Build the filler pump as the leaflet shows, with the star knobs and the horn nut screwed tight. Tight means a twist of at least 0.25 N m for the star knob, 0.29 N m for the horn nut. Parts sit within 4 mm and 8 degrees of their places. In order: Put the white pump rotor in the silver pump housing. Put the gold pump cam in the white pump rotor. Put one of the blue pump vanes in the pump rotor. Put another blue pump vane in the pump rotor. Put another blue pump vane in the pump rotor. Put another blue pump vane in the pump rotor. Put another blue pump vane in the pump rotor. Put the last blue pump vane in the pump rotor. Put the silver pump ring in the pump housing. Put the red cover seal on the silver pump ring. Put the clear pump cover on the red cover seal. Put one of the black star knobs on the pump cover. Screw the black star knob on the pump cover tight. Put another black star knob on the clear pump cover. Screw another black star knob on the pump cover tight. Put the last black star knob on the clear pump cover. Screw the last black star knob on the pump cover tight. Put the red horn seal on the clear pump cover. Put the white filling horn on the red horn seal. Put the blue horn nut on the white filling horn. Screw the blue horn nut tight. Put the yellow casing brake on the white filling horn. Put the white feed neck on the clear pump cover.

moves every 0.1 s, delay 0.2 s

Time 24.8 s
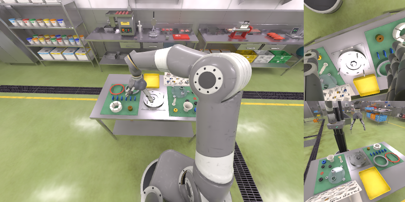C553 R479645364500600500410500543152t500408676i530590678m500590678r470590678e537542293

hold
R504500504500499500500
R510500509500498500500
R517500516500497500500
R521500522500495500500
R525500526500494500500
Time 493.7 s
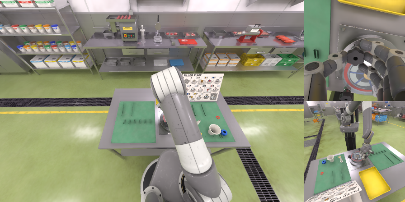C553 R529702376500600500600500496031t500474675i530521677m500529678r470521677e509565308

R501501500500545500500
R501501500500545499500
R502500500500546500500
R502500499500546500500
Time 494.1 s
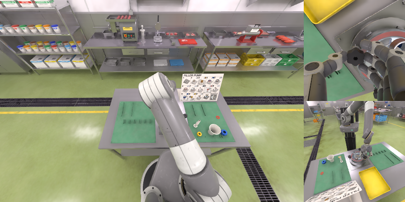C553 R530702377500600500574500433031t500474675i530521677m500529678r470521677e500571306

R502501499500545500500
R501500499500540500500
R501500499500530500500
R501501500500519500500
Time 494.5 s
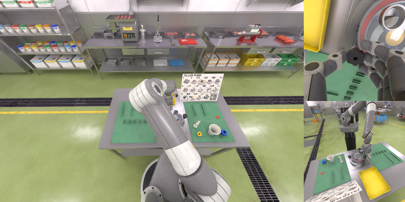C553 R531702377500600500514500401031t500474675i530521677m500529678r470521677e492577305

R500500500500508500500
hold
hold
Rt500506499m500492498
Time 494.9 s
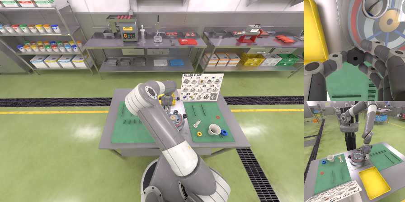C553 R531702378500600500489500401031t500474675i530521677m500529679r470521677e490579305

Rt500502500m500497500
Rt500499500i500501500m500501500r500501500
Rt500498500i500503500m500502500r500502500
Rt500497500i500504500m500503500r500504500
Rt500496500i500505500m500504500r500505500
Rt500491500i500511501m500507500r500510501
Ri500510501m500503499r500510501
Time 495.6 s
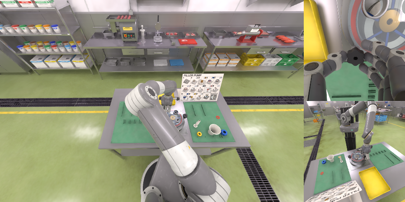C553 R531702378500600500490500401037t500471676i530524677m500532679r470524677e490579305

Rt500494500i500508501
hold
hold
hold
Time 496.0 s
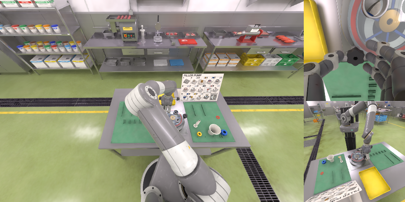C553 R531702378500600500490500401049t500463676i530534678m500536678r470534677e490579305

R500500500500489500500i500501500r500501501
R500500500500476500500
R500499500500464500500
R499499500500454500500
